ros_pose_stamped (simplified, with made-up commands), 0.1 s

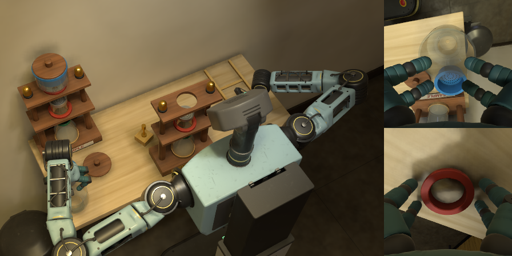R 342 -309 22, 0 -1 -100, 50 -87 1, 83, tips 19 -49 131, 19 50 131, -19 50 131, -19 -50 131. L 327 420 142, -1 0 -100, 17 98 0, 38, tips 19 27 111, 19 -27 112, -19 -27 111, -19 27 111. Camera -500 546 1671, 46 -32 -83, -50 -87 6
right_pose: {position: {x: 0.3424, y: -0.3091, z: 0.0220}, orientation: {x: 0.966, y: 0.258, z: -0.001, w: 0.003}}
right_gripper: {position: 0.0833}
right_thumb: {thumb_x: 0.0186, thumb_y: -0.0492, thumb_z: 0.1310}
right_index: {index_x: 0.0186, index_y: 0.0503, index_z: 0.1306}
right_middle: {middle_x: -0.0186, middle_y: 0.0499, middle_z: 0.1306}
right_ring: {ring_x: -0.0186, ring_y: -0.0498, ring_z: 0.1308}
left_pose: {position: {x: 0.3273, y: 0.4201, z: 0.1425}, orientation: {x: -0.088, y: -0.996, z: 0.002, w: 0.004}}
left_gripper: {position: 0.0377}
left_thumb: {thumb_x: 0.0186, thumb_y: 0.0268, thumb_z: 0.1113}
left_index: {index_x: 0.0186, index_y: -0.0270, index_z: 0.1116}
left_middle: {middle_x: -0.0186, middle_y: -0.0270, middle_z: 0.1113}
left_ring: {ring_x: -0.0186, ring_y: 0.0271, ring_z: 0.1114}

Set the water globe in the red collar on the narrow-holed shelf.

right_pose: {position: {x: 0.3425, y: -0.3089, z: 0.0223}, orientation: {x: 0.966, y: 0.258, z: 0.000, w: 0.003}}
right_gripper: {position: 0.0740}
right_thumb: {thumb_x: 0.0186, thumb_y: -0.0422, thumb_z: 0.1310}
right_index: {index_x: 0.0186, index_y: 0.0423, index_z: 0.1306}
right_middle: {middle_x: -0.0186, middle_y: 0.0419, middle_z: 0.1306}
right_ring: {ring_x: -0.0186, ring_y: -0.0428, ring_z: 0.1308}
left_gripper: {position: 0.0378}
left_thumb: {thumb_x: 0.0186, thumb_y: 0.0268, thumb_z: 0.1116}
left_index: {index_x: 0.0186, index_y: -0.0272, index_z: 0.1117}
left_middle: {middle_x: -0.0186, middle_y: -0.0276, middle_z: 0.1112}
left_ring: {ring_x: -0.0186, ring_y: 0.0277, ring_z: 0.1113}
